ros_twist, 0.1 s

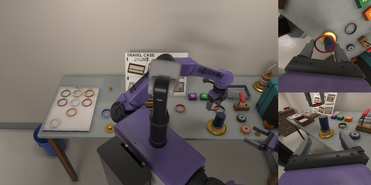R 583 -179 877, -8 97 -21, 100 8 0, 94. L 540 50 949, -1 1 -100, 99 -17 -1, 66. Base. Camera -271 -296 1858, 44 55 -71, 76 -65 -2

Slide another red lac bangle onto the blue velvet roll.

right_twist: {linear: {x: 0.000, y: 0.000, z: 0.000}, angular: {x: 0.00, y: 0.00, z: 0.00}}
right_gripper: {position: 0.094}
left_twist: {linear: {x: 0.080, y: -0.117, z: -0.056}, angular: {x: 0.03, y: -0.01, z: -0.23}}
left_gripper: {position: 0.064}
cmd_vel: {linear: {x: 0.000, y: 0.000}, angular: {z: 0.00}}
